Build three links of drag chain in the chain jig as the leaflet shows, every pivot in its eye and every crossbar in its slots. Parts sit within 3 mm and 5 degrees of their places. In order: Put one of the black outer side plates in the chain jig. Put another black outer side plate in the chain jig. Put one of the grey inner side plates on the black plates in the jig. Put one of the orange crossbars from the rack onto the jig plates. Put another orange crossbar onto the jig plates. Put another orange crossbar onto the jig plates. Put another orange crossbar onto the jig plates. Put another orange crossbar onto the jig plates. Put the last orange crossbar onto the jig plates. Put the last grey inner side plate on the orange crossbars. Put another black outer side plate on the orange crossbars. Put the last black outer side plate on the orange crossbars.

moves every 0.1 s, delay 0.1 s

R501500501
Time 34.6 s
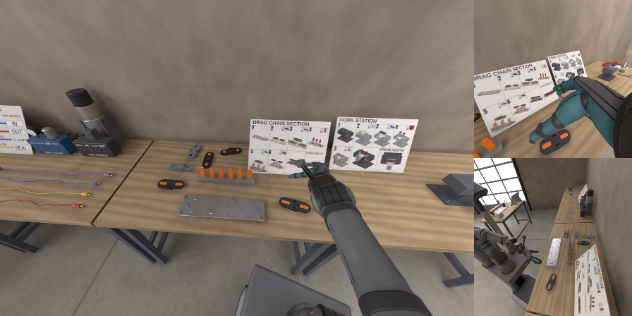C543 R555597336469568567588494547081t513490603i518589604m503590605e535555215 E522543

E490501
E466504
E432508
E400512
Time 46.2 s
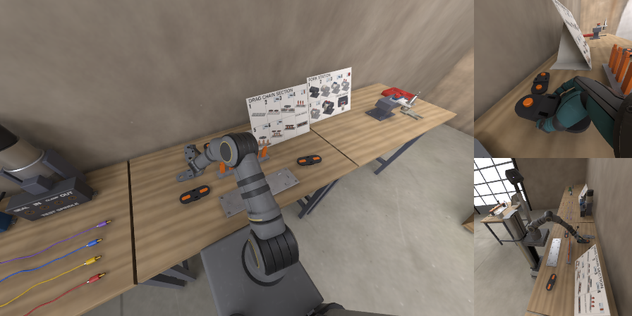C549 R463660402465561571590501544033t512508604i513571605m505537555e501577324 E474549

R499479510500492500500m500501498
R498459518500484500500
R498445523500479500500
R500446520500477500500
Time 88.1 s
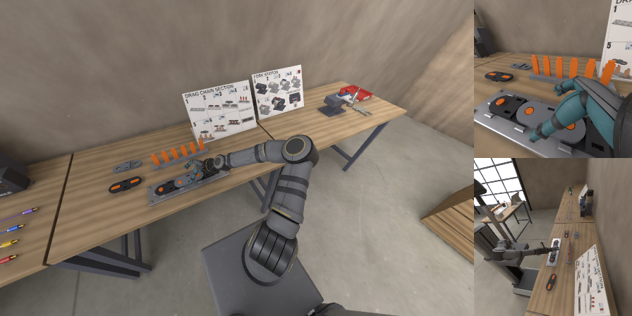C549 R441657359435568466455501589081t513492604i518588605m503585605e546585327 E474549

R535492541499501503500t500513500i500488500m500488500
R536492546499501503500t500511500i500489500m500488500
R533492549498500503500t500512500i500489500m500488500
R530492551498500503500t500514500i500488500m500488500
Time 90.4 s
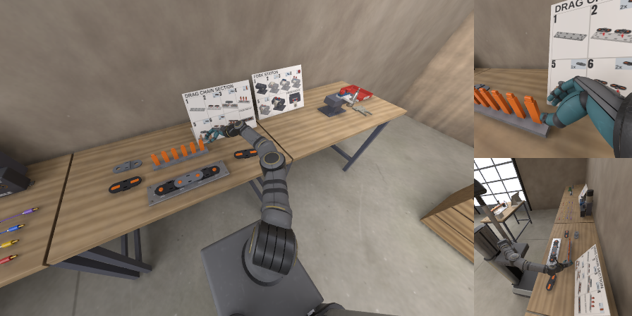C549 R457652414429560464455500589025t512520604i517558605m503558605e533613337 E474549

R482508492t500501500i500499500
R483508492t500499500m500499500
R488505495t500501500i500499500
R494502497
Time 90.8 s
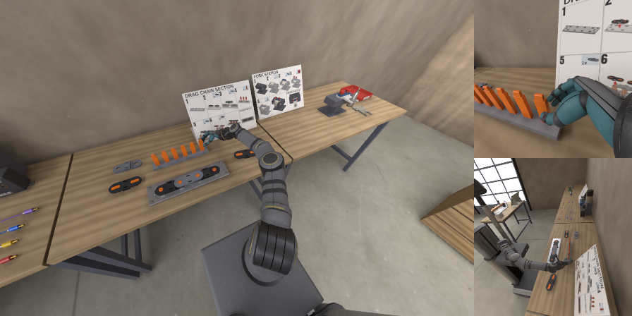C549 R452654412428560464455500589023t513521604i517557605m503557606e532613337 E474549

hold
Ri500499500m500499500
Rt500501500i500499500
Rt500504500i500495500m500495500
Rm500494500
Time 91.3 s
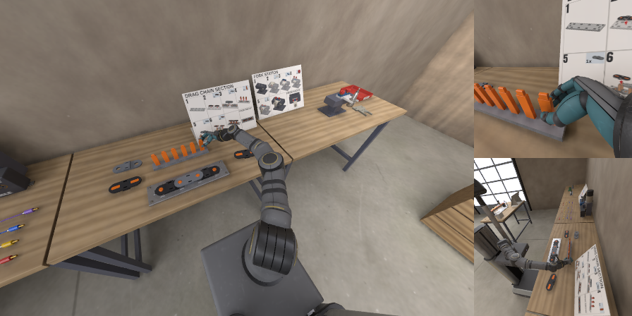C549 R449655411428560464455500589021t513522604i517556605m503555605e531613337 E474549

Rt500504500i500495500
Rt500503501i500495500m500494500
Rt500503501i500495500m500494500
Rt500504500i500495500m500494500
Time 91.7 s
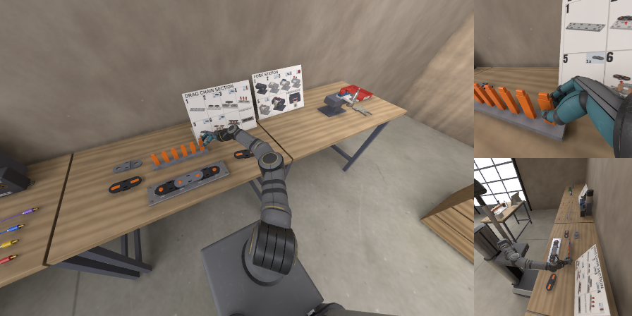C549 R449655411428560464455500589012t513526604i517551605m503549606e531613337 E474549

Rt500506500i500494500m500499500
R500500500t500503499i500496500m500498499
R500499500t500504499i500499499
R500495500m500497498
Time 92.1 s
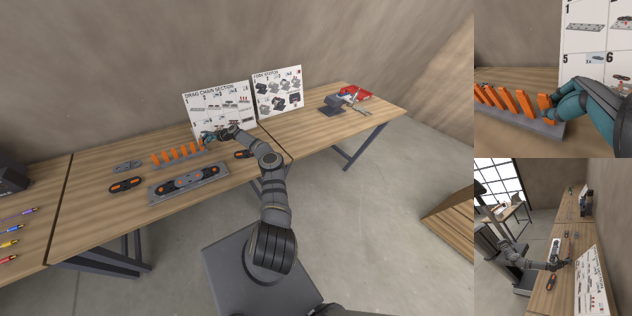C549 R449655411428560464455500589006t513528606i518546606m503546606e531613337 E474549

R500488500
R500480500m500498499
R500476500
R500482500
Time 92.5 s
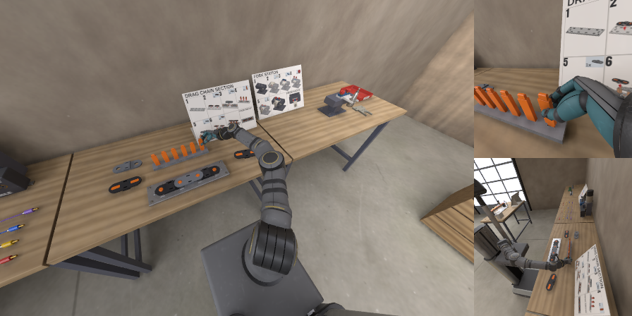C549 R449653411429560464455500589006t513527605i518547605m503546606e532611337 E474549

R501490500
hold
hold
hold
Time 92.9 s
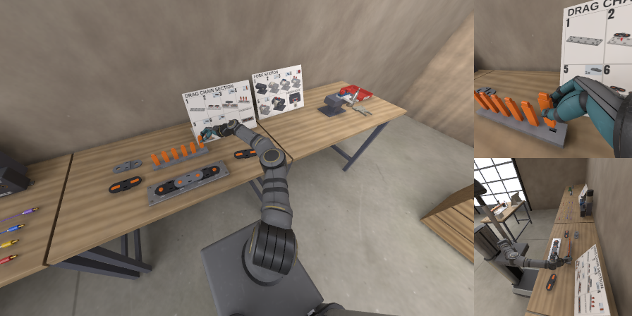C549 R449648411429560464455500589006t513528605i518547605m503546606e532609337 E474549

R497498479501499500500
R494497457
R492497441
R489497437500499501500
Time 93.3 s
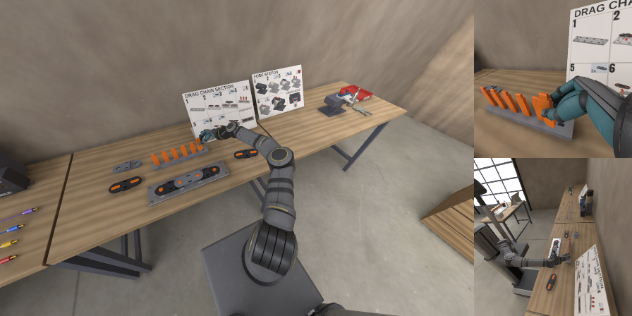C549 R448647402429560464455499589006t513528605i518547605m503546606e538605335 E474549

R485498437500498501500
R481497438500497500500
R477497440
R474497442500498500500
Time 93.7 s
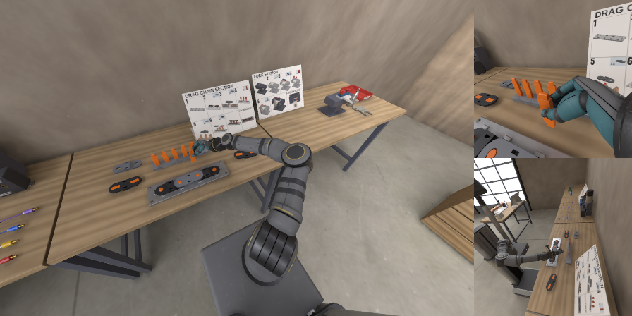C549 R444646383429560464454499589006t513528605i518547605m503546606e548596330 E474549

R470497444500498500500
R467497447500497500500
R459496455
R454497465500497500500
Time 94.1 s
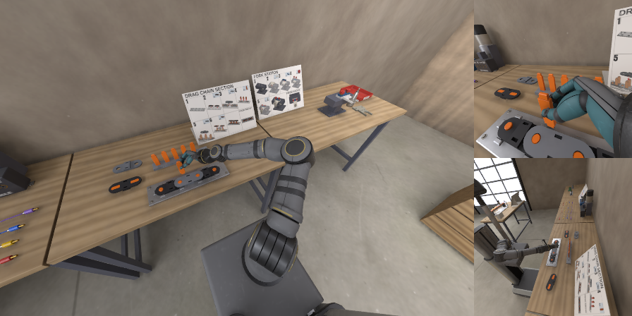C549 R432645361430560462451498587006t513528605i518547605m503546606e546588329 E474549

R460505477
R472513487
R486513495
hold
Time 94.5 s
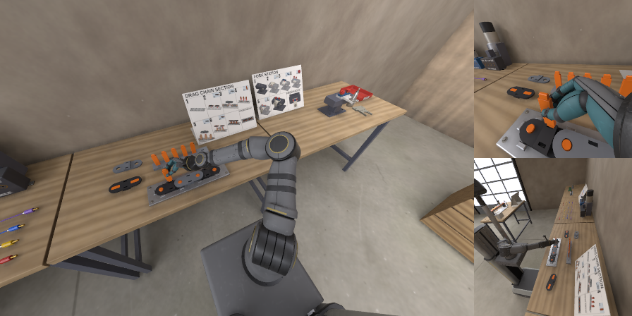C549 R419647353431560460449499586006t513528605i518547605m503546606e534585331 E474549

R499502500
hold
R501500500501500500500
hold
hold
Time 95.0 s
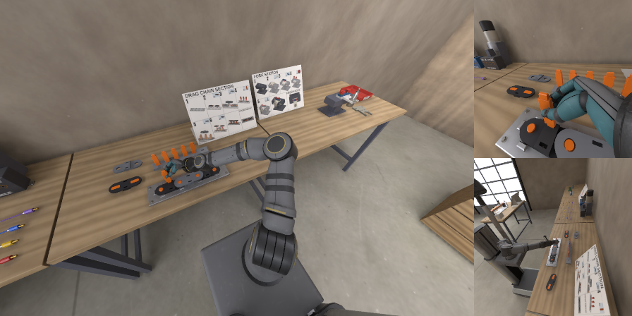C549 R419649353431561461449498586006t513528605i518547605m503546606e533586332 E474549

hold
R499501501
R499503502
R498505503
R498505503
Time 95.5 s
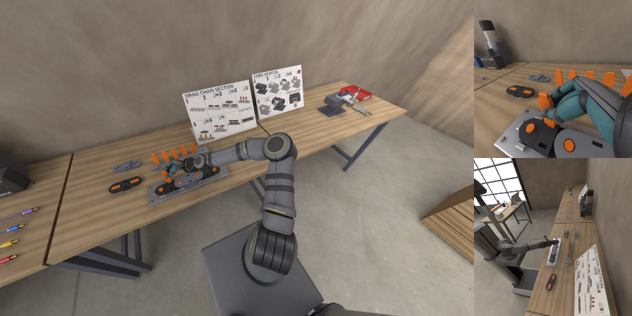C549 R418649353431561461449498586006t513528605i518547605m503546606e533587332 E474549

R498506502500500501500
R500506501
R501507500
R502507500
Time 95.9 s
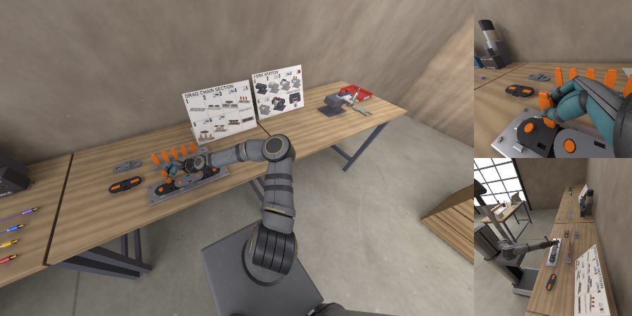C549 R418652354430560461449497586006t513528605i518547606m503546606e532589333 E474549

R501505499501499500500
hold
hold
hold
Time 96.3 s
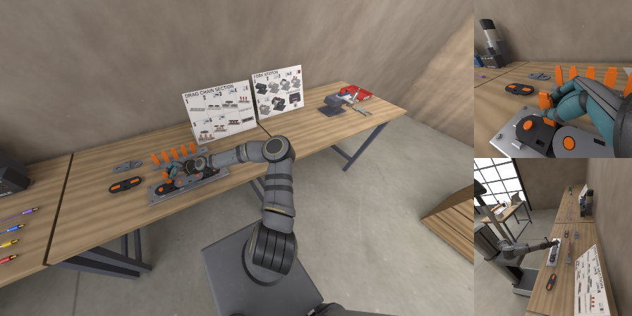C549 R418653354431560461448496586006t513528605i518547605m503546606e533591334 E474549

hold
Rt500502500m500499500
Rt499500500i500500501m500499500
Rt500499500i500501500m500501500
Rt500498500i500502500m500502500
Rt500498499i500503499m500503499
Rt500497500i500504500m500504500
Rt500495500i500507500m500508500
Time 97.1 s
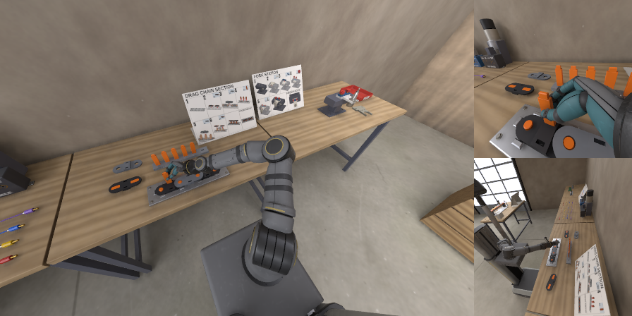C549 R418653354431560461448497586009t513526605i518548606m503547606e533591334 E474549

Rt500498500
hold
Ri500501500
hold
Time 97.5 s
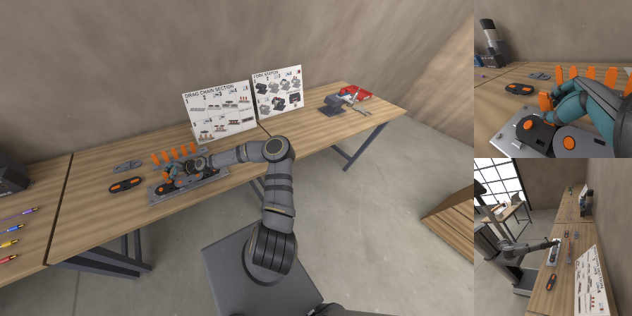C549 R418653354431560461448497586020t513523605i518555606m503555606e533591334 E474549

hold
R506496504
R517489510
R526481519t500497500i500504500m500503500
R529474529500501500500
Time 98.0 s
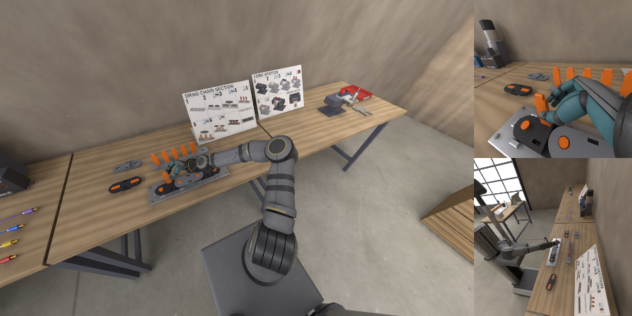C549 R421651356431560461449497586020t513523605i518555606m503555606e535591333 E474549

R528471538500502499500i500503500
R526470546
R526474552499502499500
R526478556499502499500e504507502
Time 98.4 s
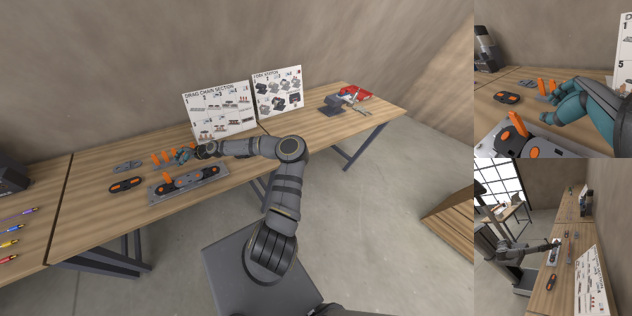C549 R431641369431561462450497587026t513520605i518558606m503558606e542588330 E474549

R526485558499503498500e500512505
R527491559500503498500e496516507
R527497560500503498500
R527501560500503498500
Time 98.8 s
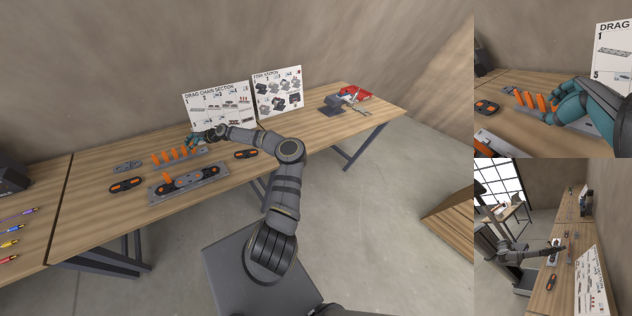C549 R440637389431562463452499588026t513520605i518558606m503558606e542591331 E474549

R525511555500503498500
R521527546
R512537531500502499500
R501538515
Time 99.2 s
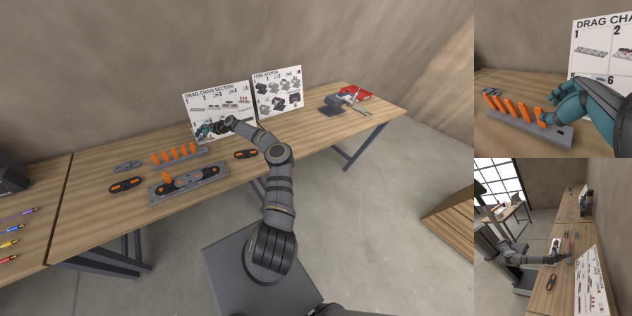C549 R448642408431563465455500589026t513520605i518558606m503558606e535600335 E474549

R495528504
R495515500
hold
hold
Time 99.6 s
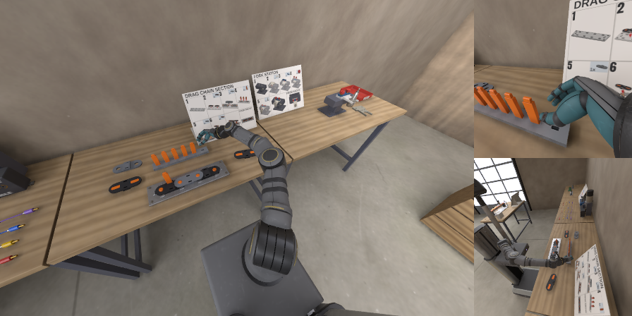C549 R447651410431564465455501589026t513520605i518558606m503558606e531608337 E474549

hold
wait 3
R492504496t500504499i500498499m500498499
R483508492501500500500
R476512488i500499500
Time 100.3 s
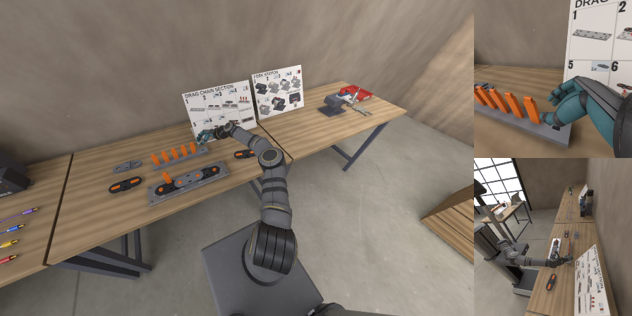C549 R445652409431564465455500590023t513522605i518557605m503557605e531608337 E474549

R476511488
R483508491
Ri500499500
hold
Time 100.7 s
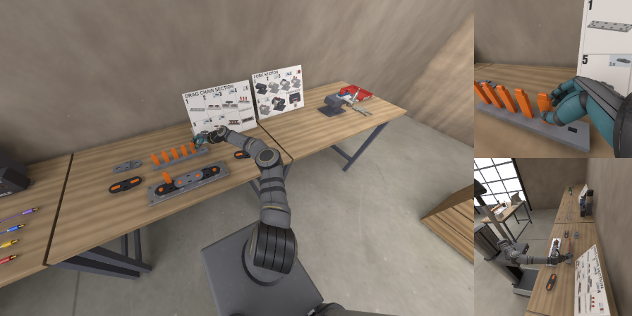C549 R438656406431564466455500590020t513524604i518557605m503556605e529609337 E474549

Ri500498500m500498500
Rt500503500i500495500m500496500
Rm500496500
Ri500495500m500496500
Rt500503500i500495500m500496500
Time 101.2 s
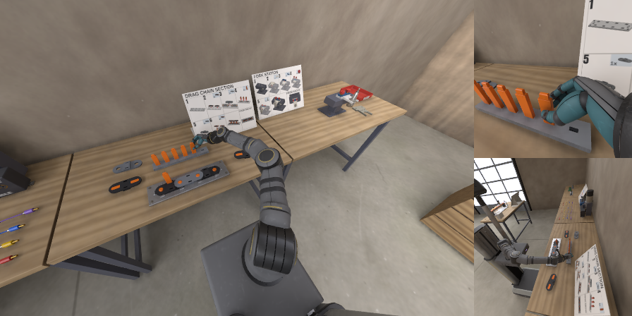C549 R438656405431564466456500590015t513526604i518553605m503553605e529609337 E474549

Ri500495500m500496500
Rt499503500i500495500m500496500
Rt499503500i500494500m500495500
Rt500498500i500499499m500495500
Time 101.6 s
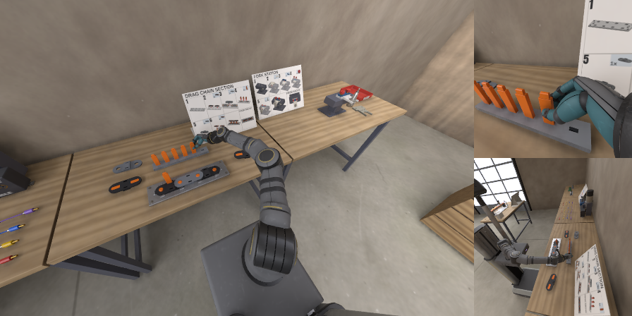C549 R438656405431564466456500590008t513528604i518548606m503549605e529609337 E474549

Rt500499500i500498499m500499500
R500499500t500502500i500498499
R500494500m500502500
R500488499m500501500
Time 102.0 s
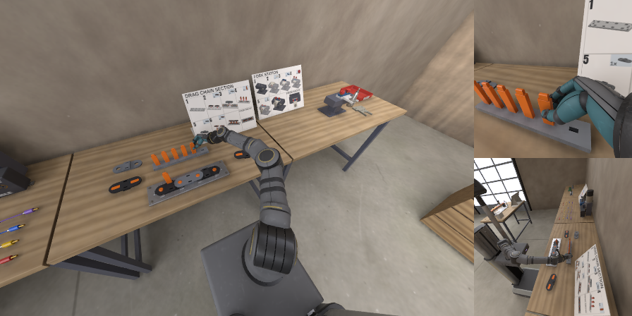C549 R438656405431564466456500590007t513526605i518546605m503547605e529609337 E474549

R500480499t500503499
R500476500
R500481500
hold
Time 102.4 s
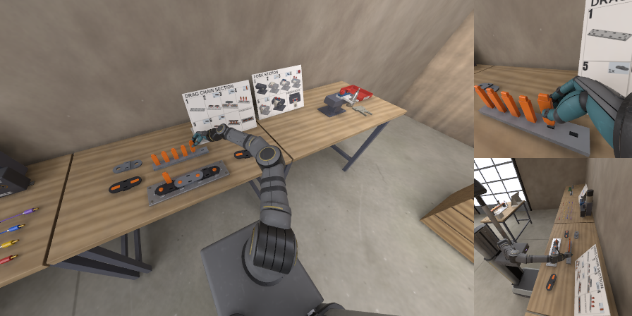C549 R438650405431564466456500590007t512527605i518546606m503548605e529605337 E474549

R501497500
hold
hold
hold
